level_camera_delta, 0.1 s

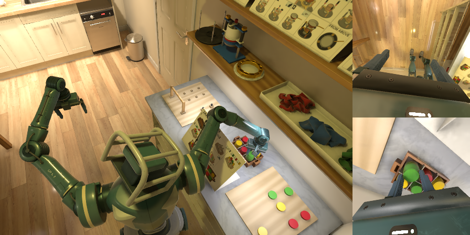R 490 1169 633, 0 100 0, -96 0 30, 42. L -525 857 692, 0 100 0, 95 0 31, 110. Base. Camera 1274, 1 79 62, 100 -1 0

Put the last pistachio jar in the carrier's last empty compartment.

R500520500500500500488 L500500500 B500500500
